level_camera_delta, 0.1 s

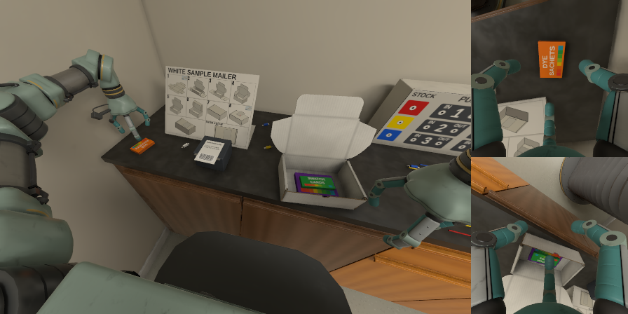R 324 319 127, 0 100 0, -97 0 23, 73, tips 0 -45 146, 39 22 146, -39 22 147. L -415 393 535, 0 100 0, -100 0 -4, 96, tips 0 56 146, 48 -28 147, -48 -28 146. Base. Head 13 46. Camera 485, 0 72 69, 100 0 0

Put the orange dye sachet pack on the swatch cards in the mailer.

R500500500500500500501t500500500i500500500m500500500 L500509501500500500501t500500500i500500500m500500500 B500500500
